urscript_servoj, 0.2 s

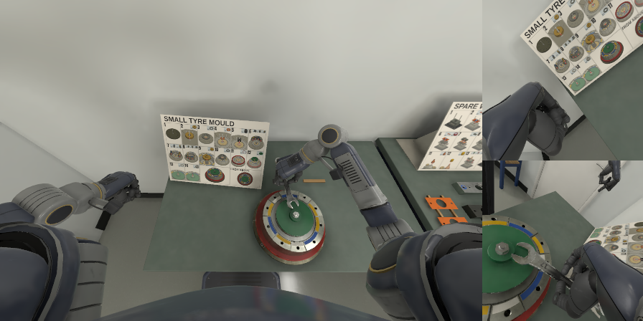R joints 56 41 -70 94 76 -99 -70, 389 -161 133, -6 -3 -100, -18 98 -2, 4, tips 18 32 106, 18 59 109, 6 44 70, -10 41 62, -21 40 57. L joints 107 99 -122 126 62 -22 23, 327 347 174, 0 0 -100, -99 17 0, 0, tips 21 -44 81, 17 -46 124, 6 -44 74, -10 -40 66, -22 -39 60. Torso joints 706. Base. Head 0 56. Camera 104 1 705, 56 0 -83, 0 -100 0
servoj([0.9703, 0.7159, -1.2177, 1.6340, 1.3242, -1.7316, -1.2142]) # right
rq_move(243) # right
set_thumb([0.018, 0.032, 0.106]) # right
set_index([0.018, 0.059, 0.109]) # right
set_middle([0.006, 0.044, 0.070]) # right
set_ring([-0.010, 0.041, 0.062]) # right
set_little([-0.021, 0.040, 0.057]) # right
servoj([1.8619, 1.7346, -2.1372, 2.1951, 1.0865, -0.3894, 0.3981]) # left
rq_move(255) # left
set_thumb([0.021, -0.044, 0.081]) # left
set_index([0.017, -0.046, 0.124]) # left
set_middle([0.006, -0.044, 0.074]) # left
set_ring([-0.010, -0.040, 0.066]) # left
set_little([-0.022, -0.039, 0.060]) # left
set_torso([0.706])
set_base([0.000, 0.000, 0.0000])
set_head([0.0016, 0.9722])

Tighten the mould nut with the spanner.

servoj([1.0573, 0.6483, -1.2279, 1.6530, 1.3137, -1.7116, -1.2643]) # right
rq_move(254) # right
set_thumb([0.018, 0.034, 0.105]) # right
set_index([0.019, 0.054, 0.106]) # right
set_middle([0.006, 0.043, 0.069]) # right
set_little([-0.021, 0.040, 0.056]) # right
servoj([1.8632, 1.7347, -2.1376, 2.1958, 1.0860, -0.3888, 0.3977]) # left
set_index([0.017, -0.047, 0.124]) # left
set_middle([0.006, -0.043, 0.075]) # left
set_ring([-0.010, -0.040, 0.067]) # left
set_base([0.000, 0.000, -0.0001])
